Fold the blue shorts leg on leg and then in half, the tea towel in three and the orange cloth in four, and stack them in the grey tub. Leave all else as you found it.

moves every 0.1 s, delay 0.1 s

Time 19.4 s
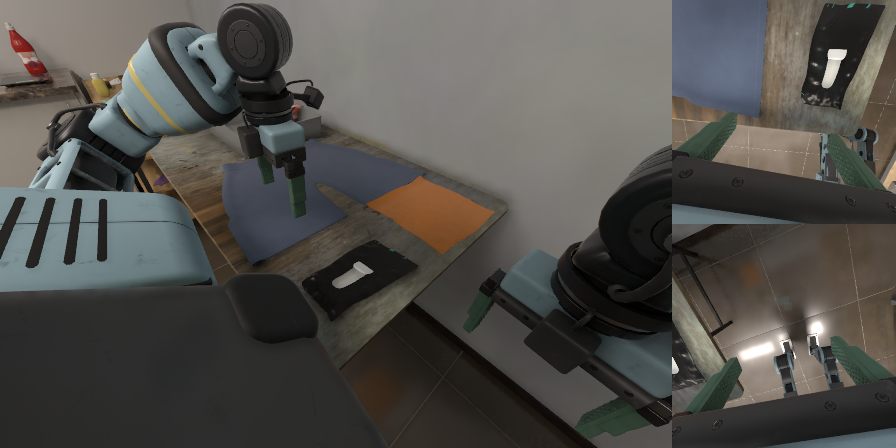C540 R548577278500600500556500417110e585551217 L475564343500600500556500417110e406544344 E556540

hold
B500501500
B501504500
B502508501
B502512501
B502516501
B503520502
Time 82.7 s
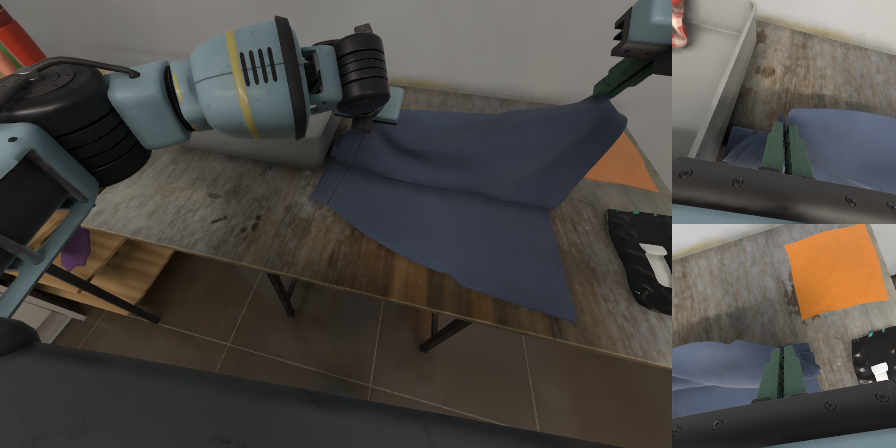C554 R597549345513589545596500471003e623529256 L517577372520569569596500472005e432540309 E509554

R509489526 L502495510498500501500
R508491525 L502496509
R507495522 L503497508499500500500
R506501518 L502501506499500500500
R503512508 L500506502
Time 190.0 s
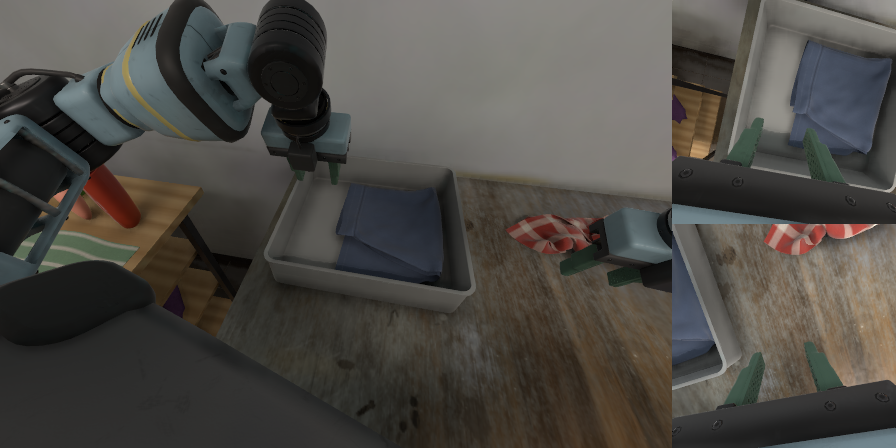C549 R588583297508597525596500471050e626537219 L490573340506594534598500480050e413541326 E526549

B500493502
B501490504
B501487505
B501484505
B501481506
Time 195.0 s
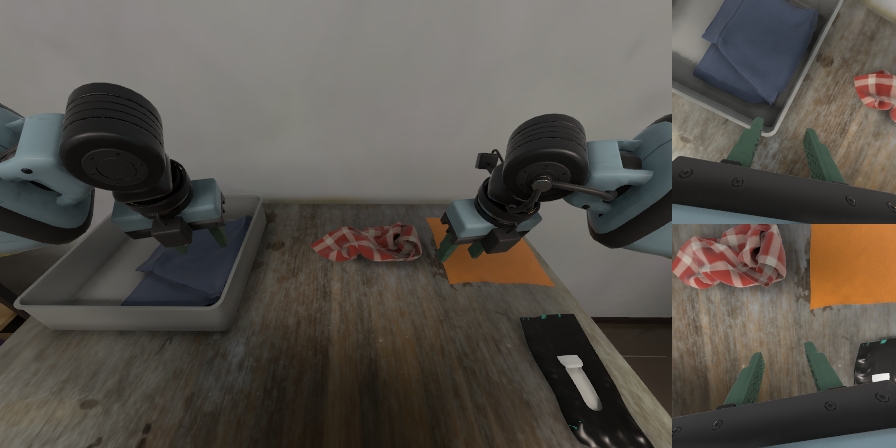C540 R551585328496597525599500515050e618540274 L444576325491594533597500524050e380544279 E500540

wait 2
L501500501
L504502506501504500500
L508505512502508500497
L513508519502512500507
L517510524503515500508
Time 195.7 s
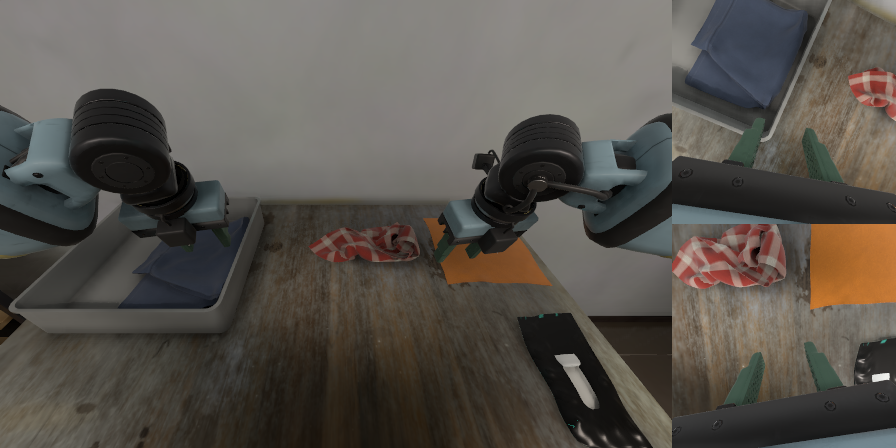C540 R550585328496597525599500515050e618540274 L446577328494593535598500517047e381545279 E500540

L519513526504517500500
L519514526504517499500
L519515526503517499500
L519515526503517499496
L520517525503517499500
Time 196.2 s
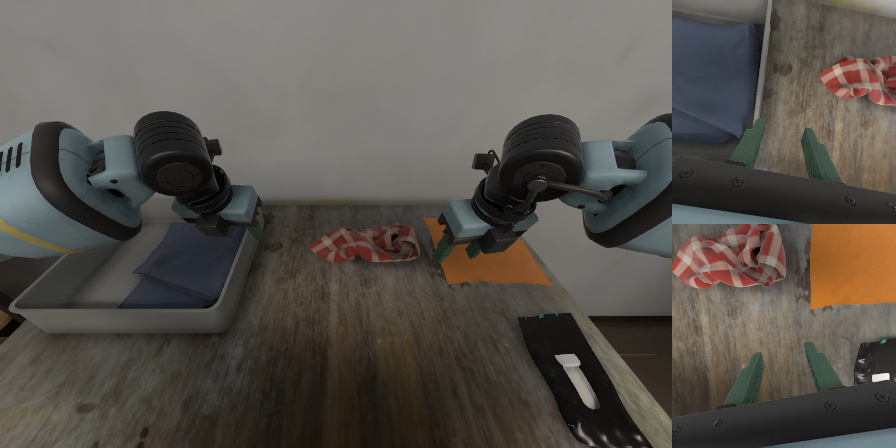C540 R550585328496597525599500515050e618540274 L456584342506591540599499486041e386550283 E500540

L520518524503517500500e513507508
L520520523503516500500e514508508
L521520523503515499500e515509508
L520521522502515499500
L520521522501515500500
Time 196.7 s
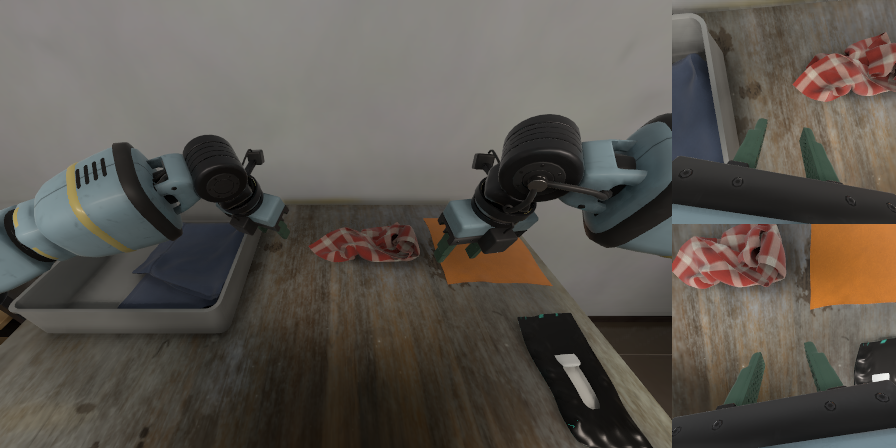C540 R550585328496597525599500515050e618540274 L467595355519589540591500458041e394555287 E500540

L520523521501514500500
L520523520501513499500
L520524519500512499500
L519524518500511500500
L518526517501510500500
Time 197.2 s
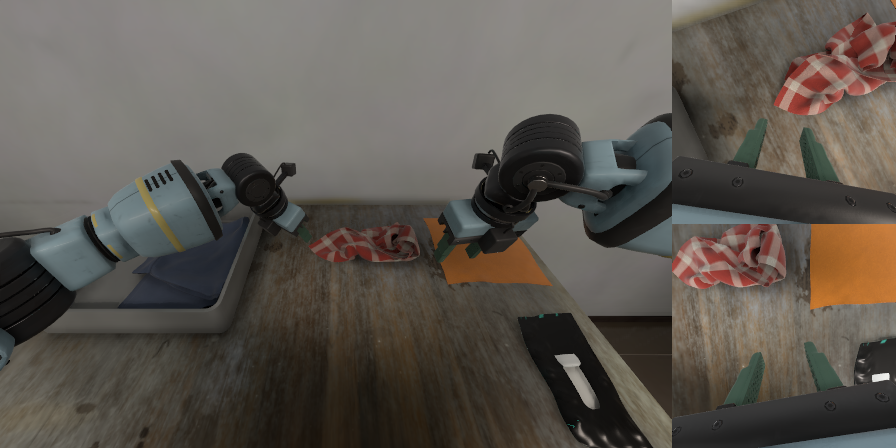C540 R550585328496597525599500515050e618540274 L478607366529589535577500436041e406561292 E500540

L517527515501509500500
L513521511500507500500
L509515507500505500500
L504507504
hold
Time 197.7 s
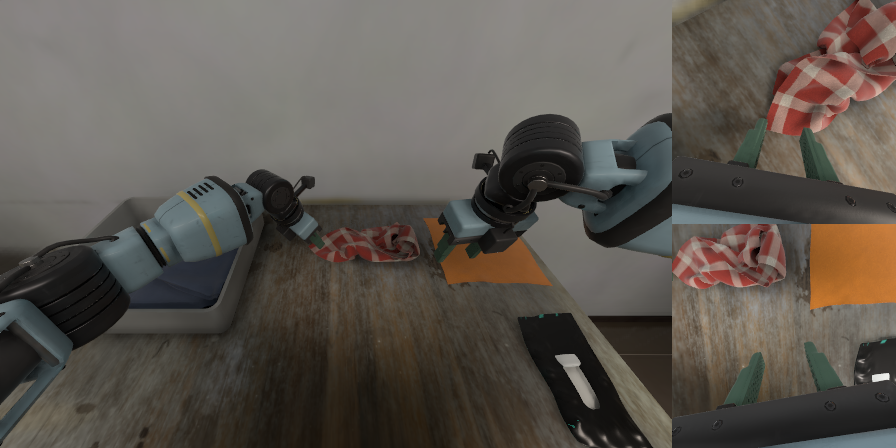C540 R550585328496597525599500515050e618540274 L485618372533589531568500426041e419566294 E500540

L500500500
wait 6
L501502500
L502505501
L503508501
L504509502
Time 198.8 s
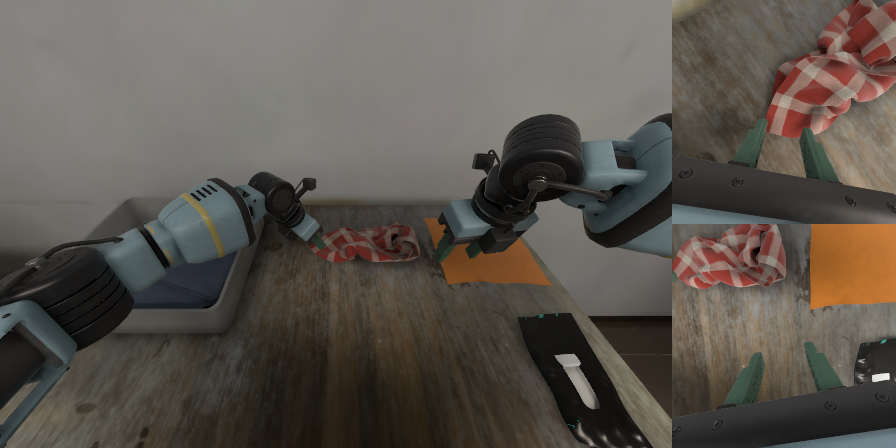C540 R550585328496597525599500515050e618540274 L486619372533589531568500426041e420567295 E500540

L503511502
L503511502
L501511502
L501511501
L500509500
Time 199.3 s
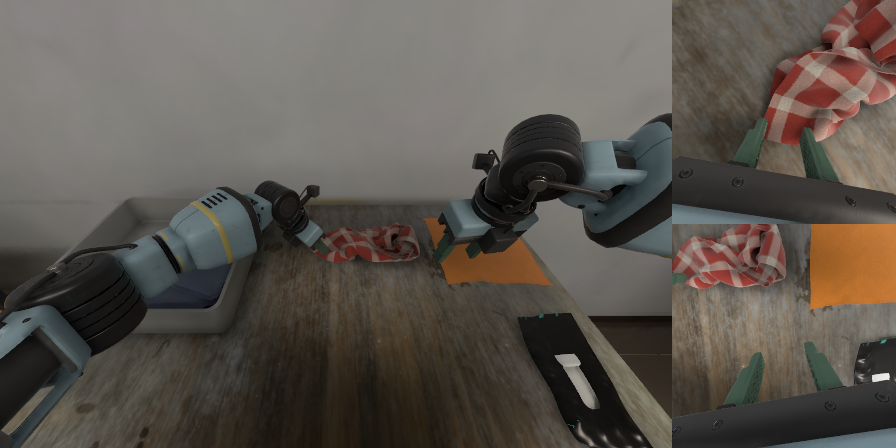C540 R550585328496597525599500515050e618540274 L487625373533589531568500426041e423569294 E500540

L501505500500500500497
L500504500500500500509
hold
hold
hold
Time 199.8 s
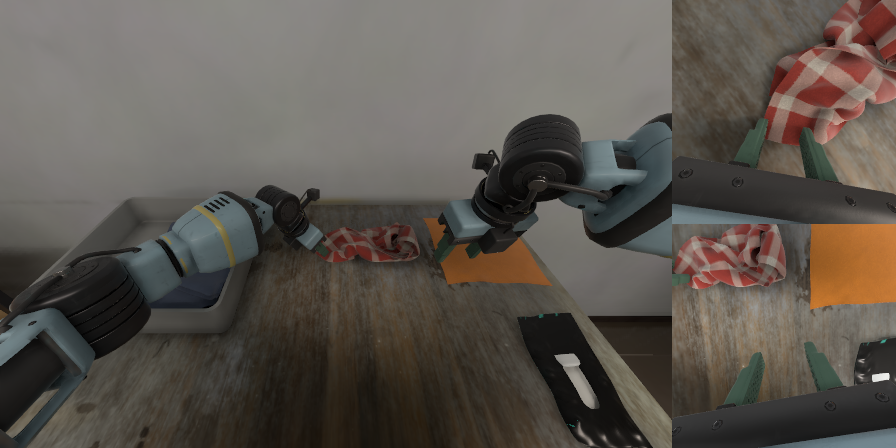C540 R550585328496597525599500515050e618540274 L487627374534589531568500426040e424570294 E500540

hold
L500504500499500500490
L500504500499500500490
L500504499500500501490
hold
hold
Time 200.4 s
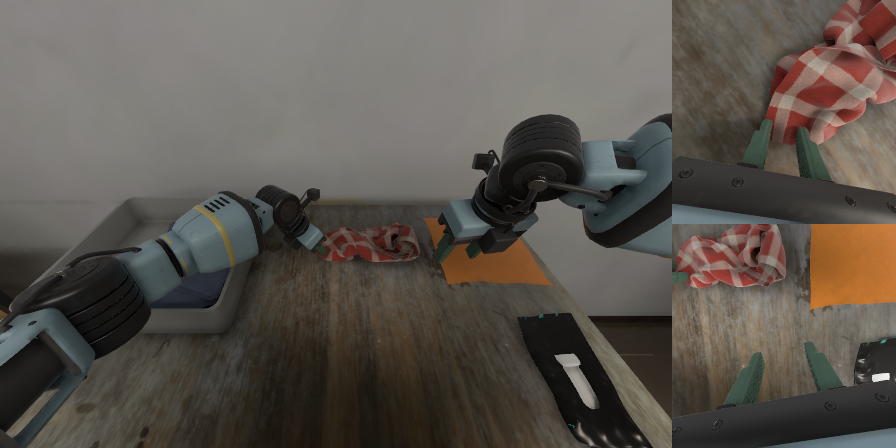C540 R550585328496597525599500515050e618540274 L487627374534589531568501426024e424570294 E500540

L499504500499500500500
L499504500499500500490
L499504500499500500490
L500504499499500500494
L500504499500500501494
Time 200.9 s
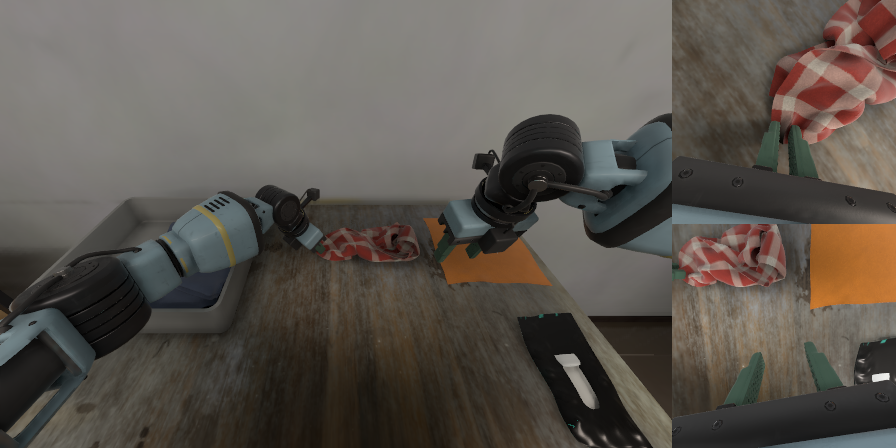C540 R550585328496597525599500515050e618540274 L487627374534589531568500426006e424570294 E500540

L499504499500500501495e500497501
hold
L499504500
hold
hold
hold
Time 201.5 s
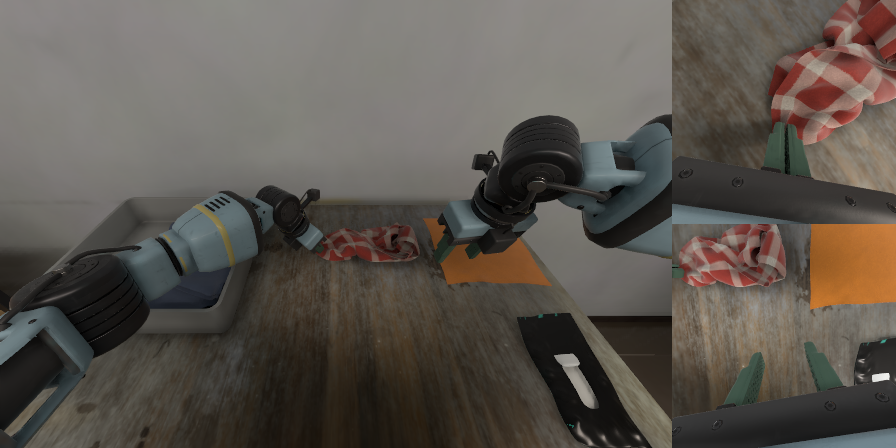C540 R550586328496597525599500515050e618540274 L487627374534589531567500426002e424570295 E500540

L500495499500500500500
L500484498500500499500
L501471498501499498500
L502463497502499498500
L503459496502499498500
L503461496502498498500
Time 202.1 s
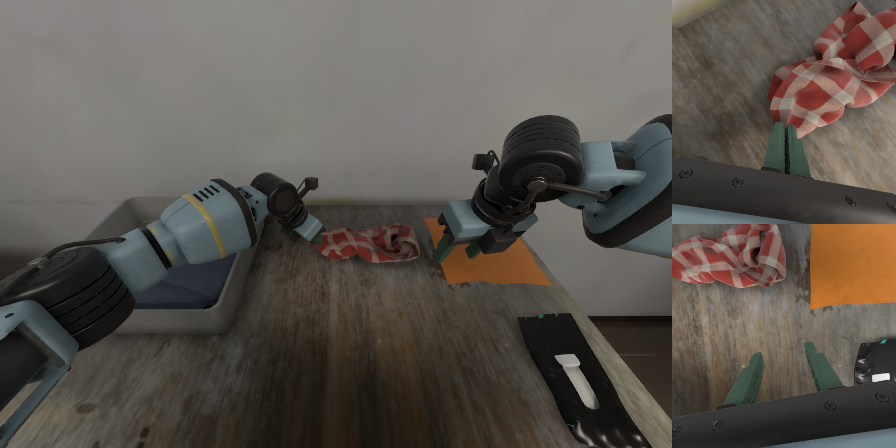C540 R550586328496597525599500515050e618540274 L488616373535588533568500427002e419566295 E500540

L505461496503497497500e490482502
L507461496503496497500
L508461496502495497500
L509462496503494497500
L510462497503494497500
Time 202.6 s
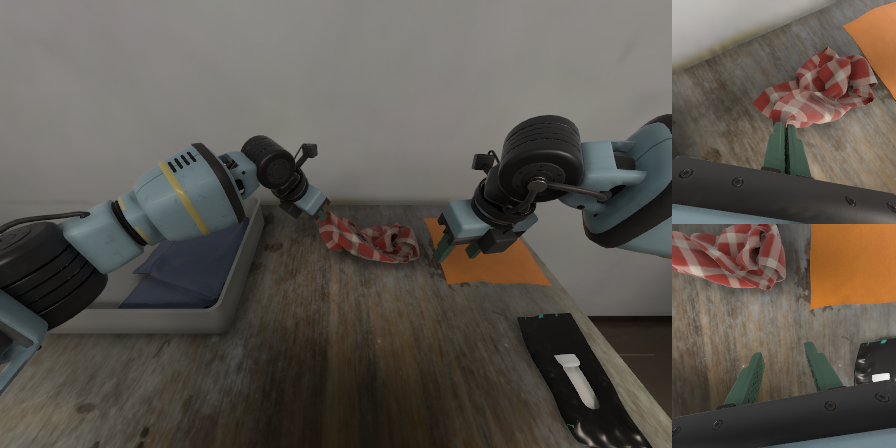C540 R550586328496597525599500515050e618540274 L491595370537584539573500431002e415557296 E500540

L511463496503493497500
L512462496504492497500e504480503
L512462495504492498500
L511462495503493498500
L511462495503493497500
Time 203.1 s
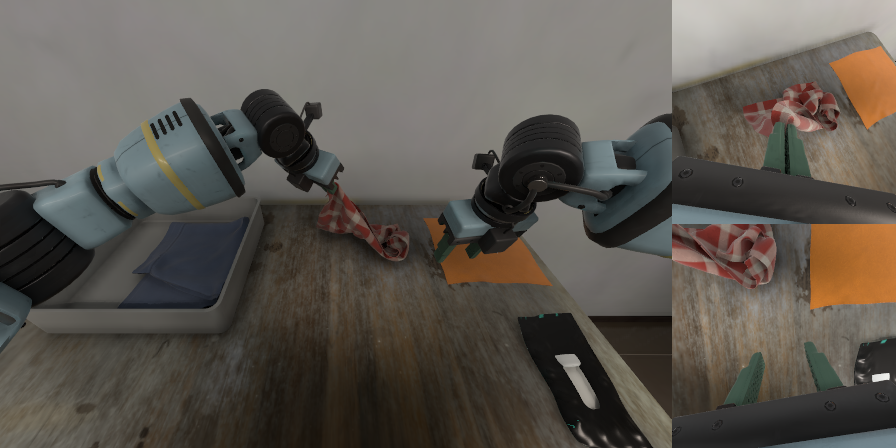C540 R550585328496597525599500515050e618540274 L496576368536580549581500441002e416547296 E500540

L509462495504493497500
L507462494505493498500
L506462494505494498500e504479499
L505461494504495498500e503479498
L504460493504495498500e504480498
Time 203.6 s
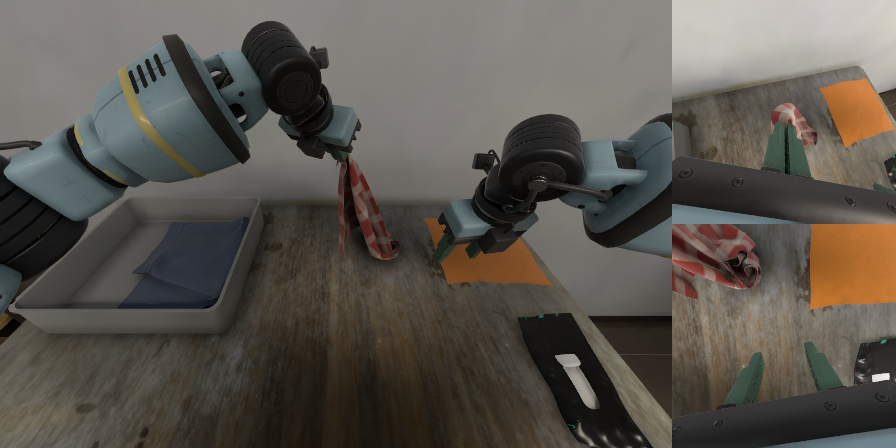C540 R550585328496597525599500515050e618540274 L501553365532573560588500452002e419538297 E500540

L504461493504495498500e507479498
L504460492505495498500e506478497
L504462492504495498500e506479496
L504461491504495498500
L504460491505495498500
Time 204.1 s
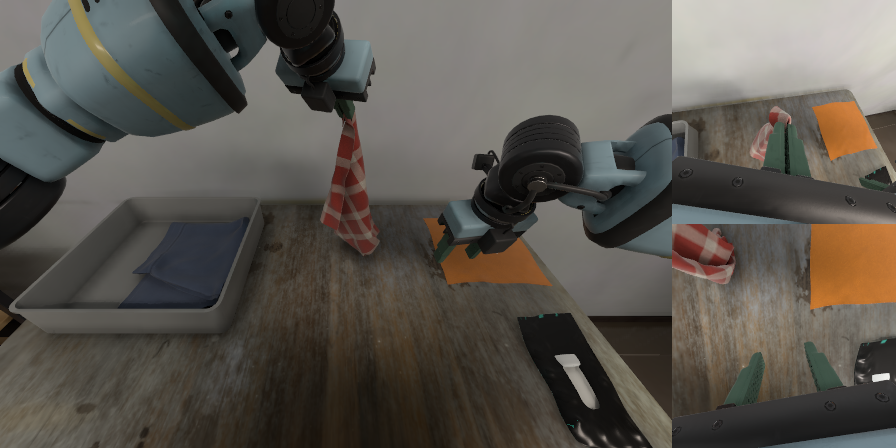C540 R550586328496597525599500515050e618540274 L503532361529567568592500461002e422526295 E500540

L504461490505495498500
L503462490505495498500
L503462490505496498500
L502462490505496499500
L502462489505496499500e507476490
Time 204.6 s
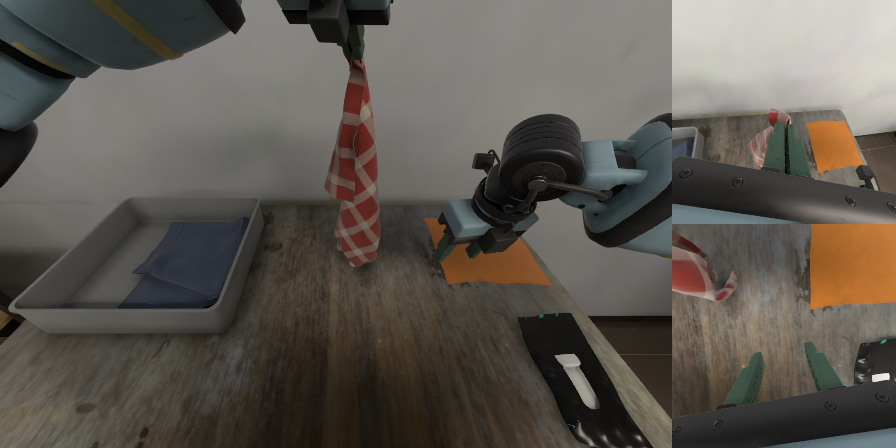C540 R550585328496597525599500515050e618540274 L505511355525560576595500469002e427515292 E500540

L501463489505496498500
L500470491504497499500
L500480494503498499500
L500490498
hold
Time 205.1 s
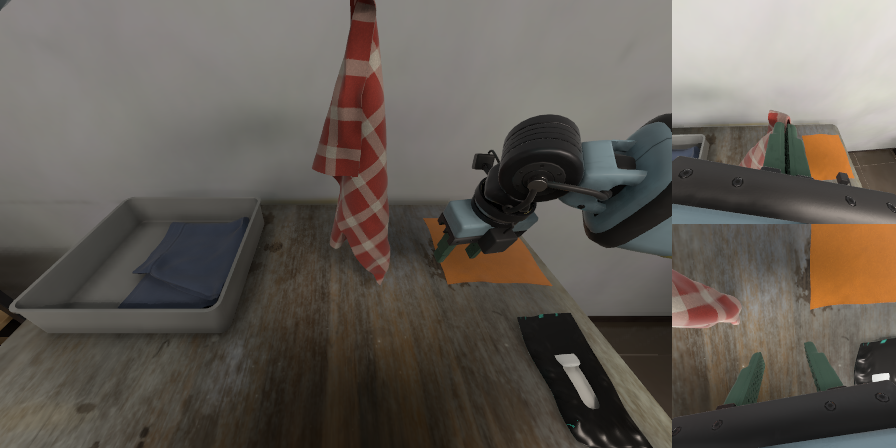C540 R550585328496597525599500515050e618540274 L506494351522553582597500474002e430506288 E500540

hold
L500500500
hold
hold
hold
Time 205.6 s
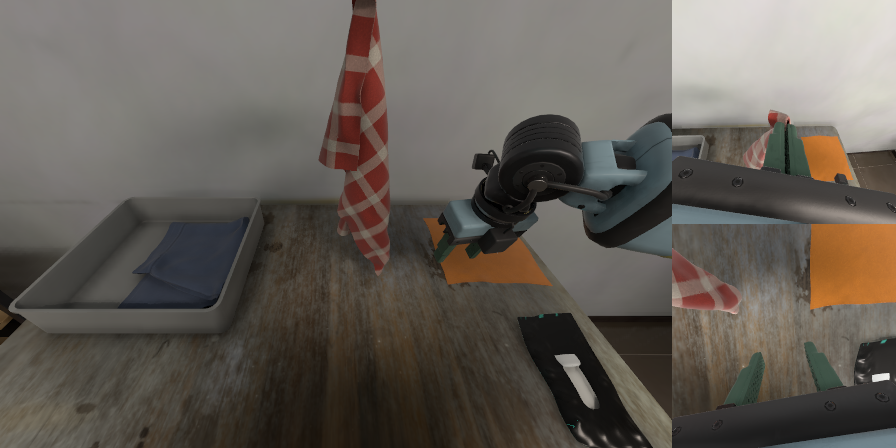C540 R550585328496597525599500515050e618540274 L506493350522553582597500474002e430505288 E500540

hold
hold
hold
hold
hold
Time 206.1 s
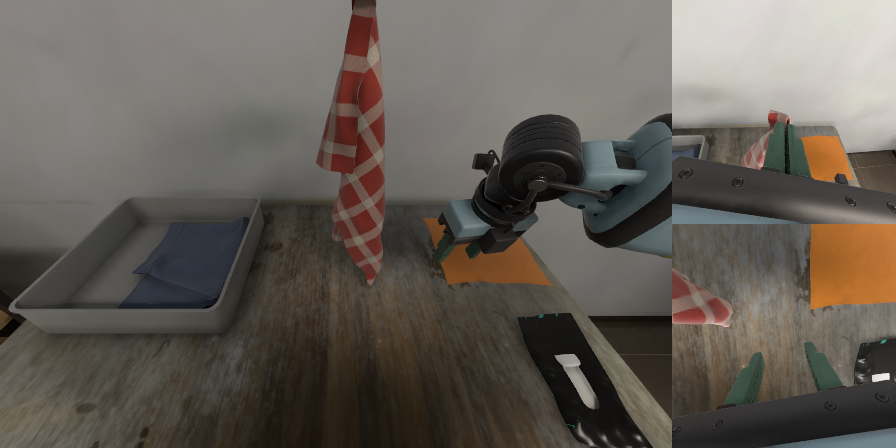C540 R550585328496597525599500515050e618540274 L506493350522553582597500474002e430505288 E500540

hold
hold
hold
hold
hold
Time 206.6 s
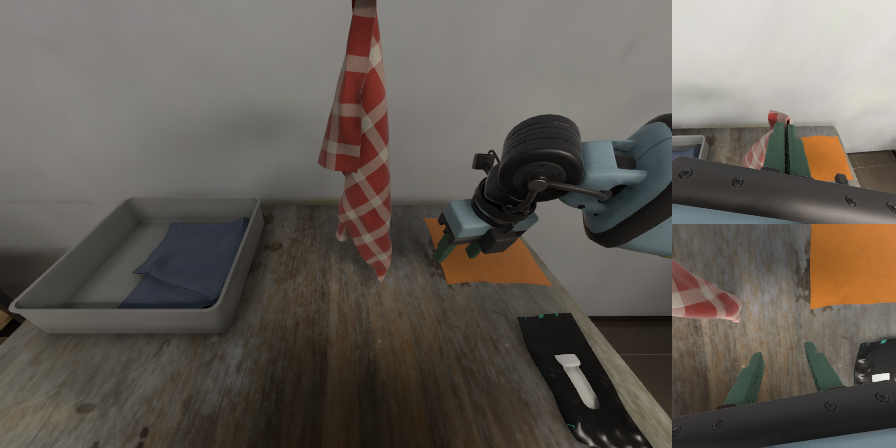C540 R550585328496597525599500515050e618540274 L506493350522553582597500474002e430505288 E500540

hold
hold
hold
hold
hold
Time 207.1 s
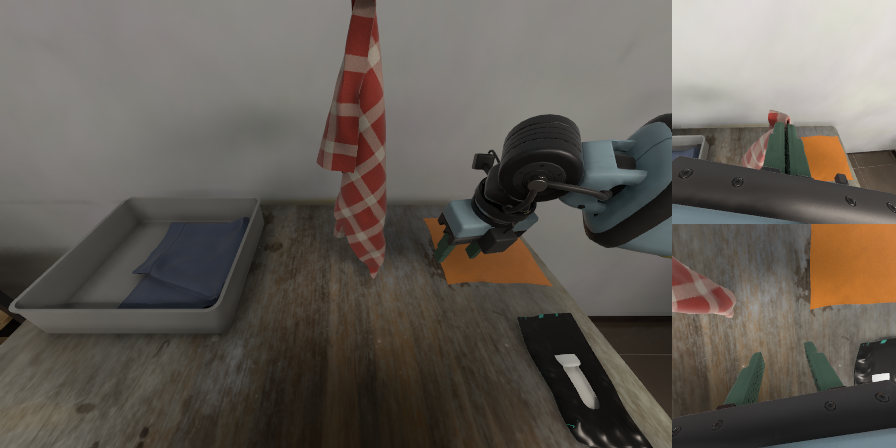C540 R550585328496597525599500515050e618540274 L506493350522553582597500474002e430505288 E500540

hold
hold
hold
hold
hold
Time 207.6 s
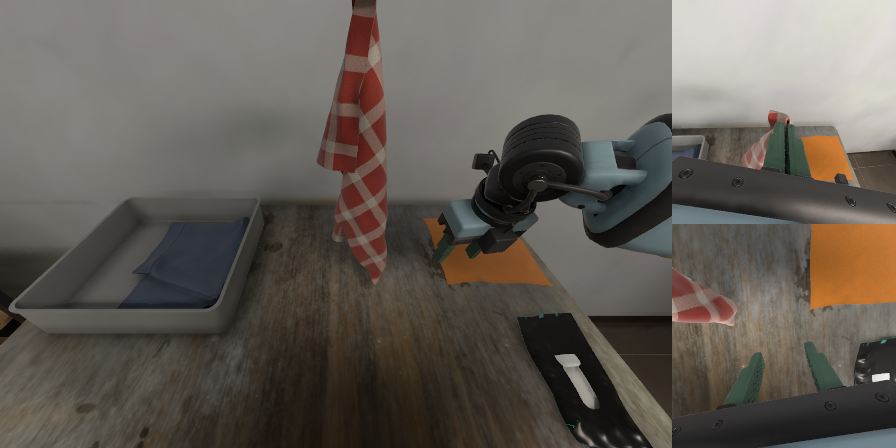C540 R550585328496597525599500515050e618540274 L506493350522553582597500474002e430505288 E500540

hold
hold
hold
hold
hold
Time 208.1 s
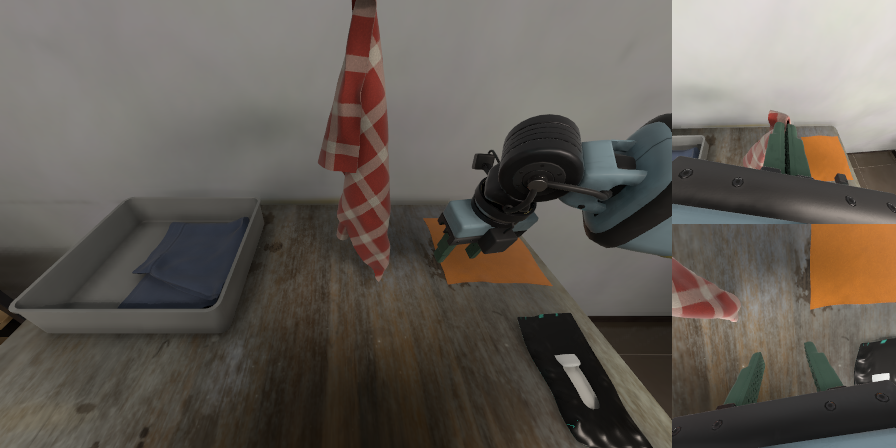C540 R550585328496597525599500515050e618540274 L506493350522553582597500474002e430505288 E500540

hold
hold
hold
hold
hold
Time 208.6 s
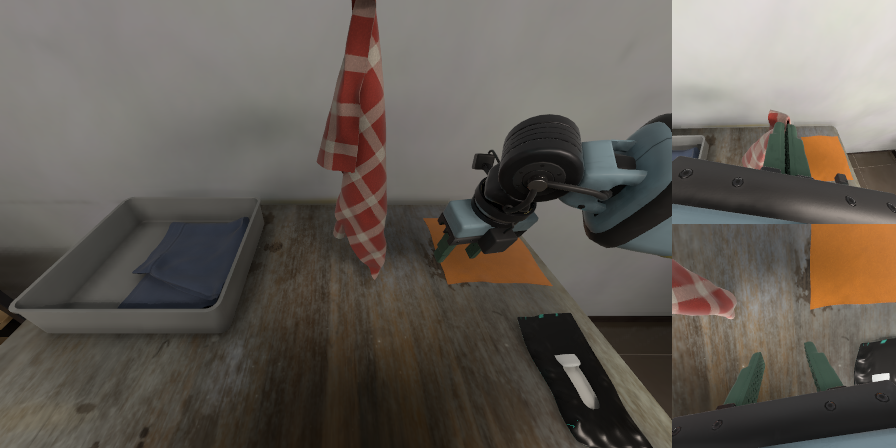C540 R550585328496597525599500515050e618540274 L506493350522553582597500474002e430505288 E500540

hold
hold
hold
hold
hold
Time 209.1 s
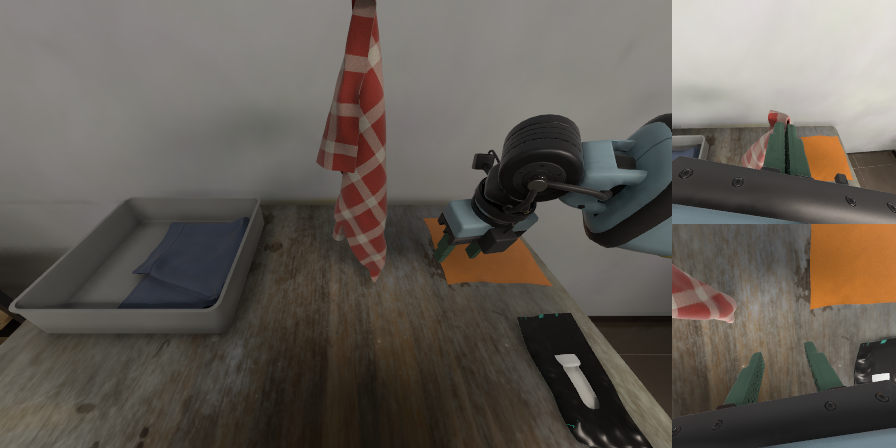C540 R550585328496597525599500515050e618540274 L506493350522553582597500474002e430505288 E500540

hold
hold
hold
hold
hold
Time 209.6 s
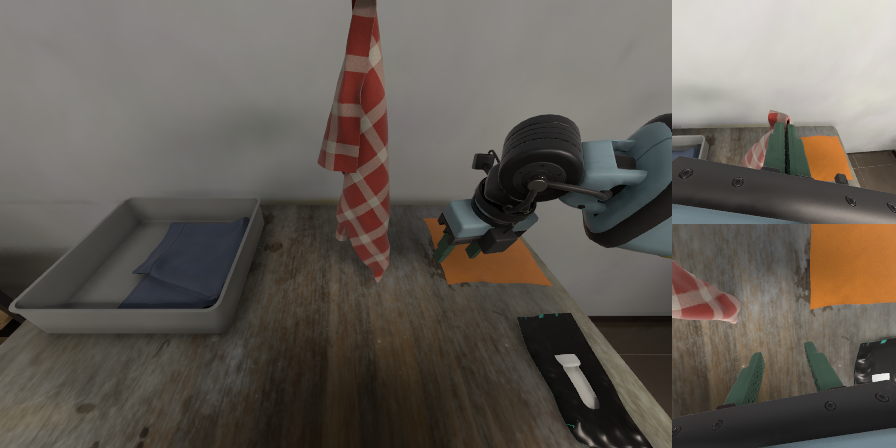C540 R550585328496597525599500515050e618540274 L506493350522553582597500474002e430505288 E500540

hold
hold
hold
hold
hold
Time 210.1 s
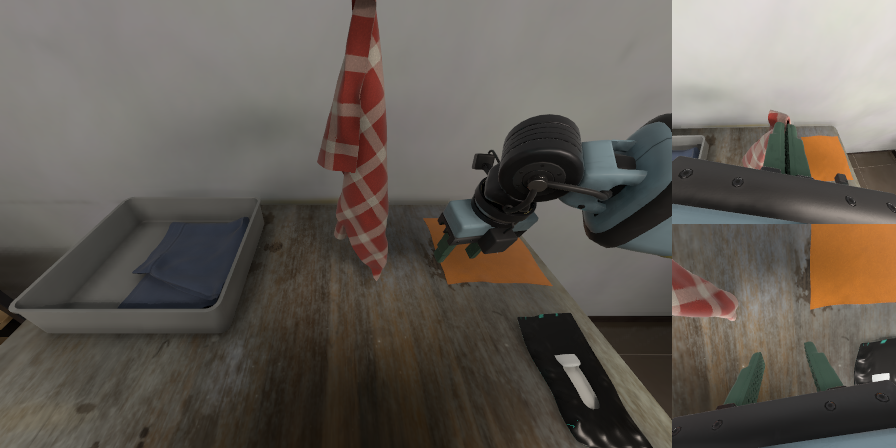C540 R550585328496597525599500515050e618540274 L506493350522553582597500474002e430505288 E500540

hold
hold
hold
hold
R497498501503498502500
R494495502506495504500
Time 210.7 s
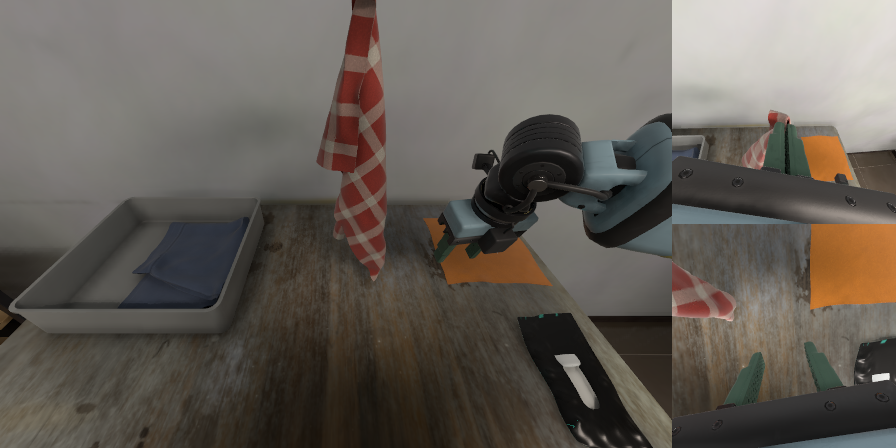C540 R550585328496597525599500515050e618540274 L506493350522553582597500474002e430505288 E500540

R490492503509493505500
R487490504511491507500
R486490505512491508500
R487490505512491507500
R487489504512491507500
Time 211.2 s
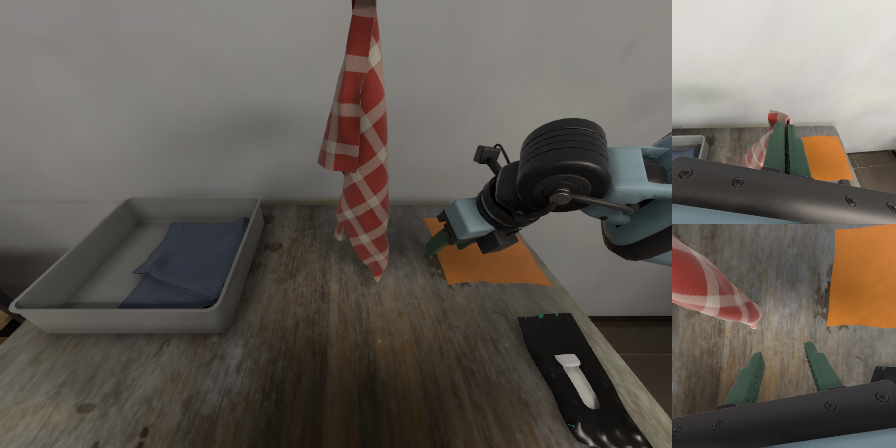C540 R545581330482590540596506529050e622542271 L506493350522553582597500474002e430505288 E500540

R486489503512490508500
R486489504512490508500
R486489504512490508500
R486489503512491508500
R486488503513491508500
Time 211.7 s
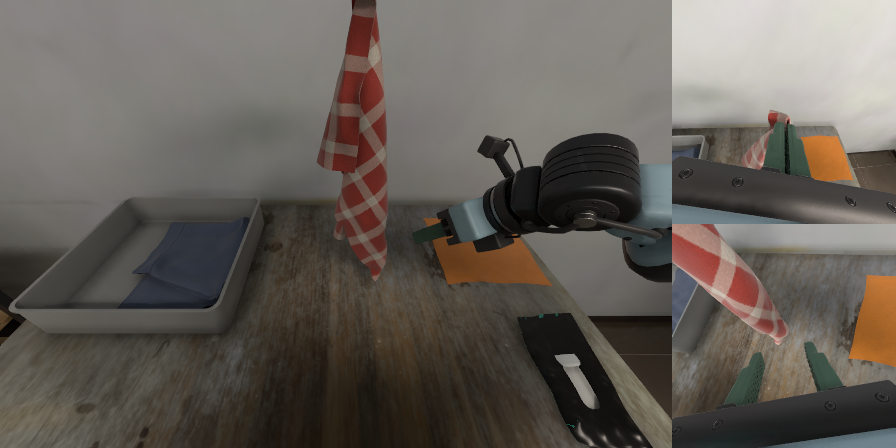C540 R537575333462575554588511547050e625545267 L506493350522553582597500474002e430506288 E500540

R487488503513491507500
R487488503512490507500
R486488503512490508500
R487489503512491508500
R487489502512491508500
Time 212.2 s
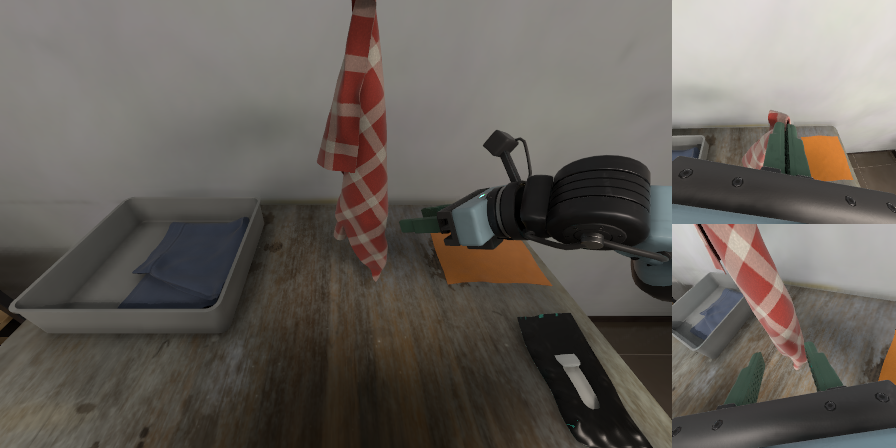C540 R531569334445558560577509563050e628549263 L506493350522553582597500474002e430505288 E500540

R487488502513490508500e501504497
R487488502513490508500
R487488501512491507500
R490491501509493506500
R493493501506495504500
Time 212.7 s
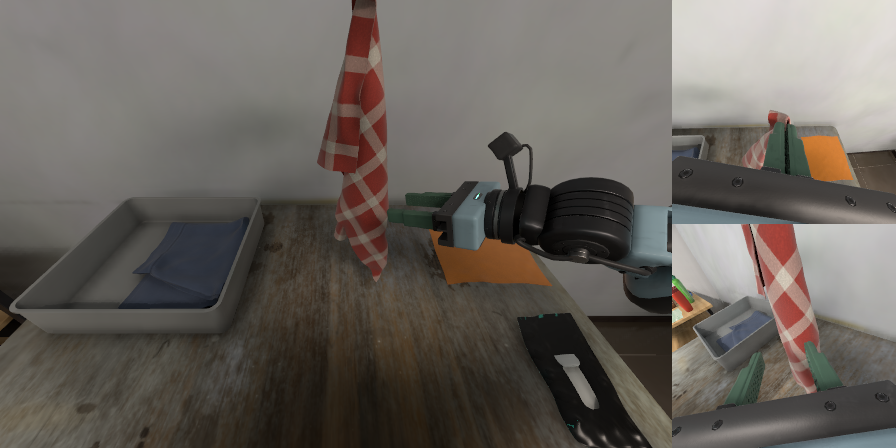C540 R523563335426532559563502578050e629552262 L506494350522553582597500474002e430506288 E500540

R497497500503497502500
hold
R500500500
hold
R499500500
R496500500
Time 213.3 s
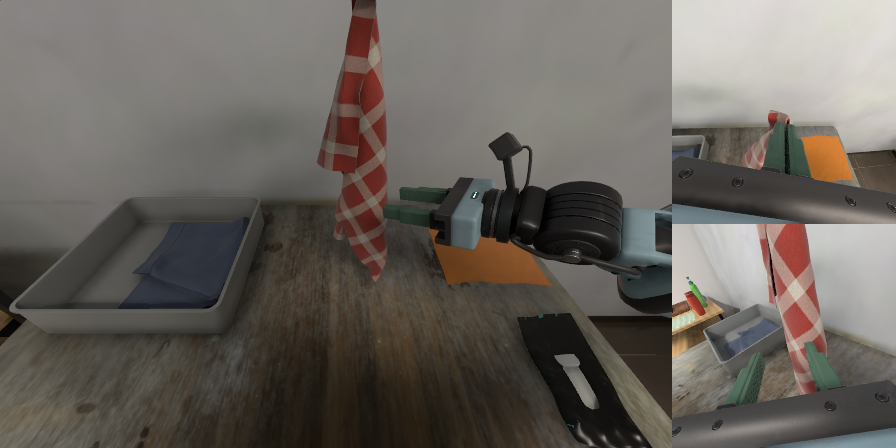C540 R521561335422526557559500581050e628553262 L506494350522553582597500474002e430506288 E500540

R493500501
R489500502
R487500502
R486501502
R486500502
